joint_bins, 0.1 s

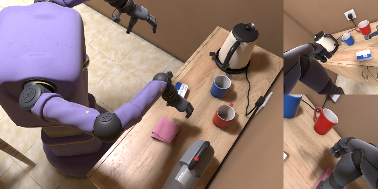R joints 118 36 -118 92 71 -73 94, 616 -261 102, -7 4 -100, 82 -56 -8, 82, tips 17 -9 105, 26 89 107, 7 89 107. L joints 113 5 -61 92 66 -115 76, 484 -12 347, 0 0 -100, -100 0 0, 83, tips 17 11 104, 26 -92 107, 7 -92 107. Torso joints 287. Camera 419 -729 1081, 4 50 -87, 99 -11 -2

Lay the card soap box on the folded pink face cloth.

126 116 128 122 127 128 132 255 128 128 128 128 128 128 128 128 128 129 128 128 128 128 128 128 255 128 128 128 128 128 128 128 128 128 127
